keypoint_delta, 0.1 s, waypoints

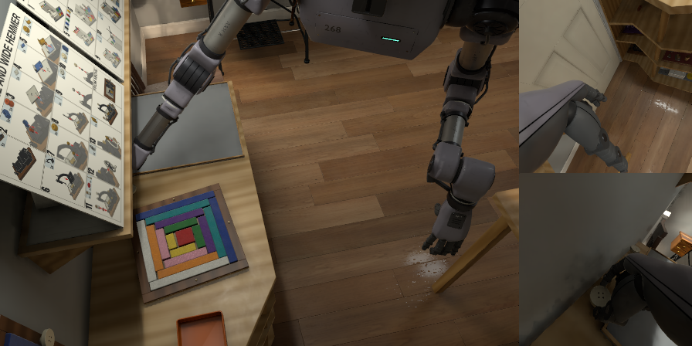R -543 1063 760, -21 97 -15, -48 3 87, 22, tips 15 21 125, 23 72 126, 5 44 74, -11 40 66, -27 38 60. L 442 966 481, 12 92 36, 29 -38 88, 96, tips 15 12 123, 26 -105 124, 5 -106 125, -16 -106 122, -40 -102 103. Base. Camera 1881, -2 82 57, 100 3 0

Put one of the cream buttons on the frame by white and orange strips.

R500500501493501511507500485t501504499i500496499m500500499r500500499l500500501 L500500500 B500500500
